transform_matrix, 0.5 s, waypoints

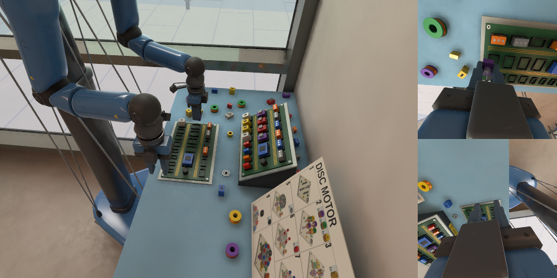R 255 -277 167, 0 0 -100, -100 1 0, 30. L 314 92 69, 0 0 -100, -10 -99 0, 23. Base. Camera 452 -717 761, -8 69 -72, 99 10 0
right matrix: -0.006 -1.000 0.000 0.255 -1.000 0.006 -0.002 -0.277 0.002 0.000 -1.000 0.167; gripper: 0.030
left matrix: 0.995 -0.104 -0.003 0.314 -0.104 -0.995 0.002 0.092 -0.003 -0.001 -1.000 0.069; gripper: 0.023
base: 0.000 0.000 0.000

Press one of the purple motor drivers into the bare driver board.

right matrix: -0.007 -1.000 -0.002 0.255 -1.000 0.007 -0.003 -0.276 0.003 0.002 -1.000 0.168
left matrix: 1.000 -0.004 -0.003 0.312 -0.004 -1.000 -0.003 0.076 -0.003 0.003 -1.000 0.047; gripper: 0.000
